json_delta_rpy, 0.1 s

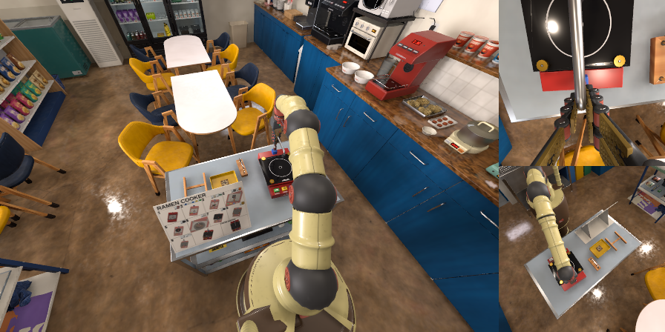R 774 -269 193, 0 0 -100, 11 99 0, 11. Base. Head -19 53. Camera 53 163 1015, 57 -20 -80, -33 -95 0

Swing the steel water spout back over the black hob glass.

{"arm": {"position": {"x": 0.0, "y": 0.0, "z": -4.1}, "grip": 0.00}}
